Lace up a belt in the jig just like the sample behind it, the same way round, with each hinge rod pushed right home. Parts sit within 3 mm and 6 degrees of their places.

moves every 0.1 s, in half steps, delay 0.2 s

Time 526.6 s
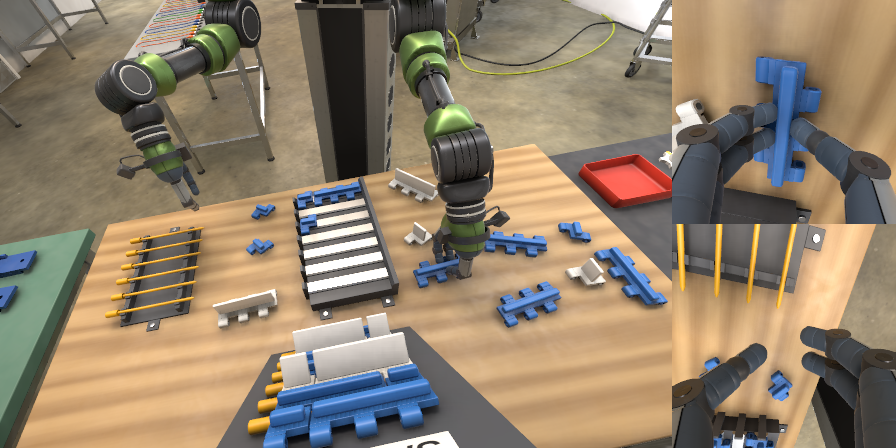C550 R407614369496600508455491589027t500478645i512521646m488521646e431560462 L542637334498600508523508403010t500513646i512487647m488486647e534560430

L460416529500504500500t500478489i500515493m500518493
L433426547
L410444561500504500500
L397468570
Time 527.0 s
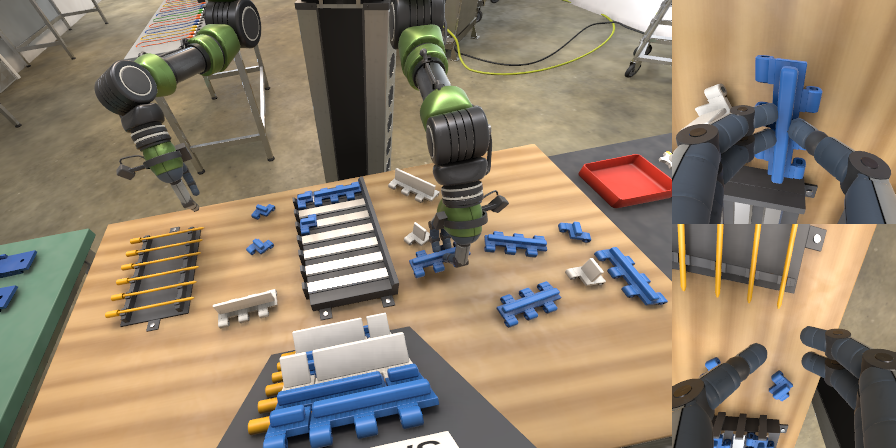C550 R407614369496600508455491589027t500478645i512521646m488521646e431560462 L537626337499600508522508403006t500511645i512488646m488488646e534559436

L391482573500504502500
L389492575
L387494575502504502500
L387494575
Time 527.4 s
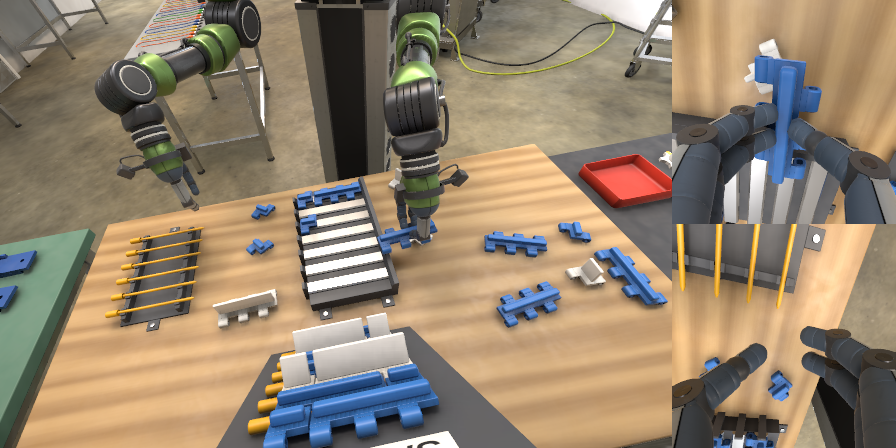C550 R407614369496600508455491589027t500478645i512521646m488521646e431560462 L522622347499600508520508402006t500511645i512488646m488488646e538558442

L387496575502504502500
L389498573500504502500
L397506570
L424522552
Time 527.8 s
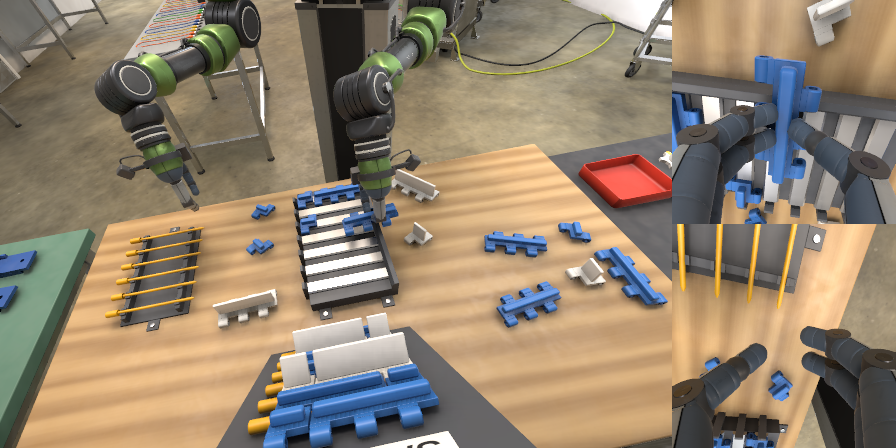C550 R407614369496600508455491589027t500478645i512521646m488521646e431560461 L502621360499600508518508402006t500511645i512488646m488488646e548557443

L452534534
L479532516
hold
hold
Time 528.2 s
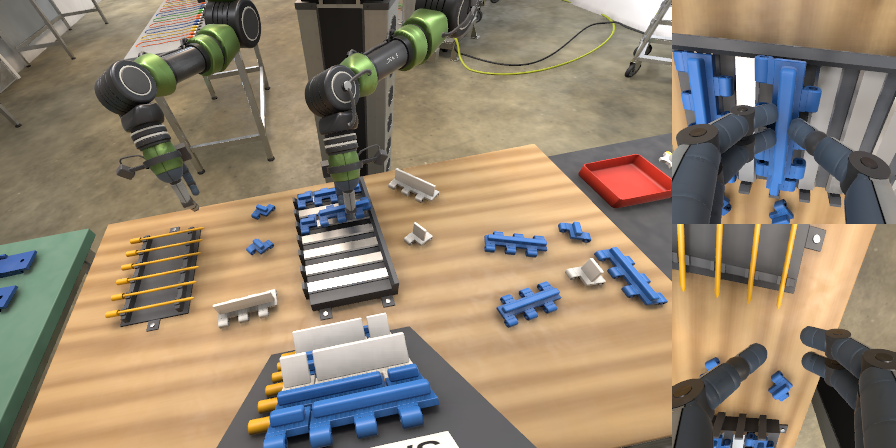C550 R407614369496600508455491589027t500478645i512521646m488521646e431560461 L492625366499600508517508402006t500511645i512488646m488488646e551557439

Li500516493
L500500502
hold
L500500502500502504500
L502502500501502510500
L502508500501502512500
